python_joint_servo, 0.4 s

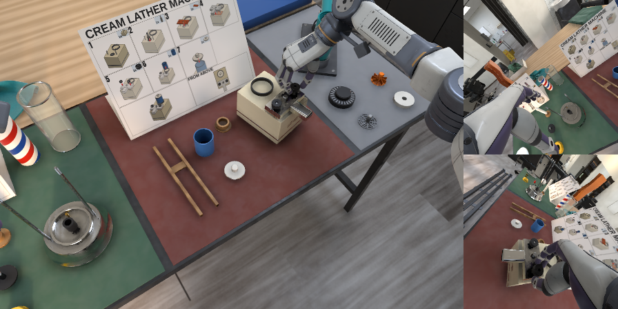R joints 86 42 -91 34 129 -79 -85, 669 -395 137, 0 0 -100, 31 95 0, 24, tips 15 27 125, 24 66 126, 7 67 125, -10 40 66, -22 39 60. L joints 96 47 -57 101 71 -102 46, 564 233 409, 0 0 -100, -100 0 0, 96, tips 15 12 123, 21 -106 124, 4 -106 125, -13 -107 122, -28 -104 102. Torso joints 682. Camera 227 82 794, 45 -29 -84, -54 -84 0
right.servo_j([1.498, 0.729, -1.597, 0.595, 2.248, -1.387, -1.478])
right.gripper.move(0.024)
right.move_thumb(0.015, 0.027, 0.125)
right.move_index(0.024, 0.066, 0.126)
right.move_middle(0.007, 0.067, 0.125)
right.move_ring(-0.010, 0.040, 0.066)
right.move_little(-0.022, 0.039, 0.060)
left.servo_j([1.670, 0.817, -0.994, 1.767, 1.237, -1.788, 0.807])
left.gripper.move(0.096)
left.move_thumb(0.015, 0.012, 0.123)
left.move_index(0.021, -0.106, 0.124)
left.move_middle(0.004, -0.106, 0.125)
left.move_ring(-0.013, -0.107, 0.122)
left.move_little(-0.028, -0.104, 0.102)
torso.move(0.682)

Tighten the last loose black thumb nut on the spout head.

right.gripper.move(0.002)
right.move_thumb(0.016, 0.041, 0.121)
right.move_index(0.023, 0.054, 0.124)
right.move_middle(0.006, 0.057, 0.124)
right.move_ring(-0.010, 0.040, 0.064)
right.move_little(-0.021, 0.039, 0.058)
